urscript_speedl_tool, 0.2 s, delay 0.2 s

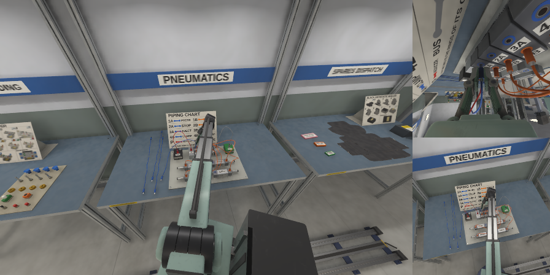R -73 766 819, -44 82 -37, 64 0 -77, 10. Base. Camera 852, 0 65 76, 100 0 0

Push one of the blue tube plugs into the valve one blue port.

speedl(in_tool([0.006, 0.001, 0.007, 0.00, 0.00, 0.00]), a=5)
rq_move(255)
set_base([0.000, 0.000, 0.00])
